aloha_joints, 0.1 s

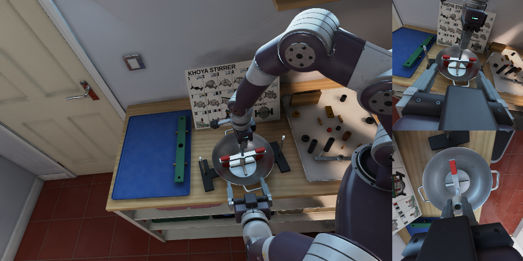R joints 17 30 29 96 0 24 137, 422 -302 200, 0 0 -100, -44 90 0, 23. L joints -26 11 85 69 -51 -57 11, 381 -131 228, 29 -87 -40, -95 -32 0, 94. Torso joints 907. Base. Camera 338 150 937, 29 -52 -80, -95 -27 -18
[-0.457, 0.197, 1.491, 1.211, -0.885, -0.996, 0.200, 1.00, 0.302, 0.530, 0.509, 1.684, -0.006, 0.413, 2.386, 0.25, 0.907, 0.000, 0.000, 0.000]

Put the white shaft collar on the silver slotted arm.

[-0.457, 0.197, 1.491, 1.210, -0.885, -0.997, 0.200, 1.00, 0.302, 0.540, 0.512, 1.678, -0.007, 0.405, 2.387, 0.00, 0.907, 0.000, 0.000, 0.000]
